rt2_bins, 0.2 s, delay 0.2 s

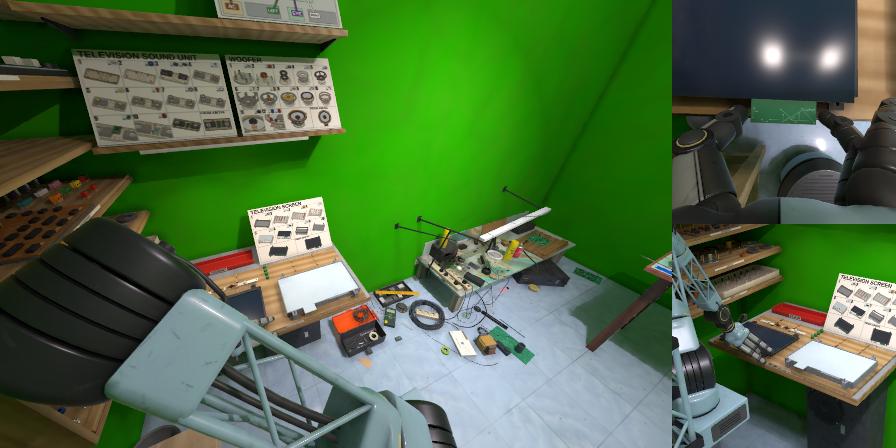R 593 303 38, 53 -2 -85, -2 -100 2, 97, tips 0 -61 175, 30 123 159, 0 59 178, -30 125 157. Base. Camera 22 168 838, 77 -34 -54, -40 -91 0

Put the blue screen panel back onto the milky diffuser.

0 128 128 128 128 128 128 110 128 125 128 128 128 128 128 125 128 128 128 128 128 128 128
